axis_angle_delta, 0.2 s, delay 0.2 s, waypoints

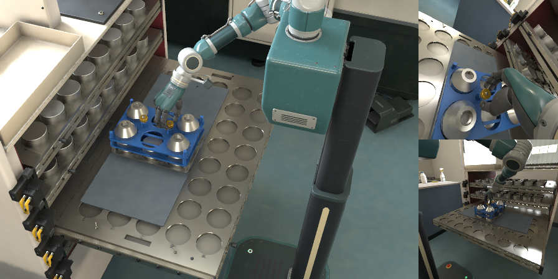R 452 -155 147, 2 4 -100, 46 89 5, 32, tips 15 23 124, 24 70 125, 6 71 126, -10 40 66, -22 40 59. Base. Camera -23 999 1394, 19 -66 -73, -96 -29 1

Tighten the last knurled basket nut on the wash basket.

position: 0.1 0.1 0.1; rotation: 0.01 0.01 1.00 38.9; gripper: 2.7; thumb: 0.0 0.6 -0.1; index: -0.1 -0.2 0.0; middle: 0.1 -0.4 -0.1; ring: 0.0 0.0 -0.1; little: 0.1 0.0 0.0
base: 0.1 0.1 0.0
